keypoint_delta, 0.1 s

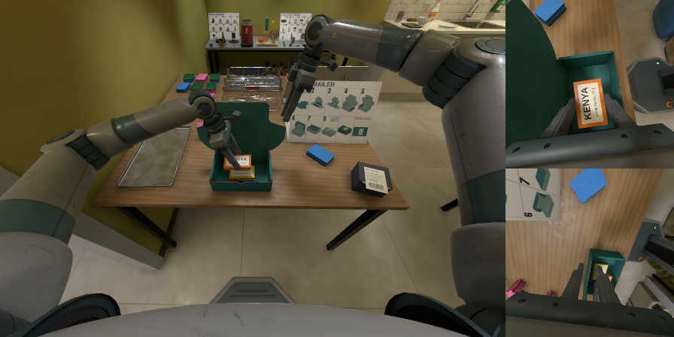R 126 370 569, -25 96 -10, 1 -10 -99, 30. L -61 504 466, 34 94 1, 1 0 -100, 69. Base. Head 0 50. Camera 1400, 0 77 64, 100 0 0

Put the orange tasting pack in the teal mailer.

R500500500 L512531500502500505502500496
